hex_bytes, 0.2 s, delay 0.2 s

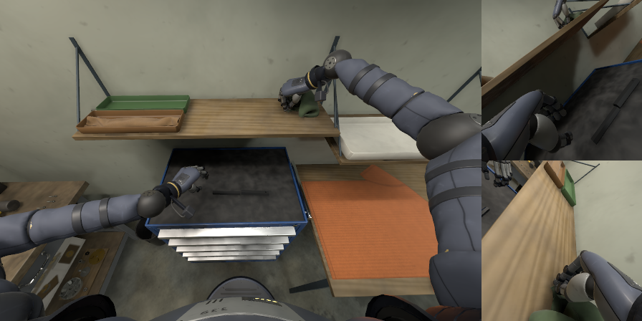R 187 349 595, 8 94 32, -94 -4 34, 0, tips 13 41 125, 22 48 125, 4 51 126, -13 47 121, -27 49 109. L -152 534 355, 19 90 39, -39 44 -81, 31, tips 15 -24 125, 21 -70 126, 4 -70 125, -12 -70 121, -27 -72 109. Base. Head 0 49. Camera 1645, 0 75 66, 100 0 0

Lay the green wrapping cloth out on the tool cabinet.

7FE80A778800800800FFF800800800800800800800800800800800800800800800800800800800800800ACD800800800800800800800800800800800800800800800800800800800800
